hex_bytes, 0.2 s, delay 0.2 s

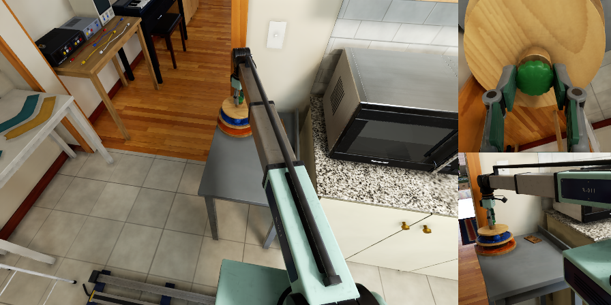R 51 734 890, 0 100 0, -60 0 -80, 39. Camera 895, 0 80 60, 100 0 0

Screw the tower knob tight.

8008008008017FF9B19B1
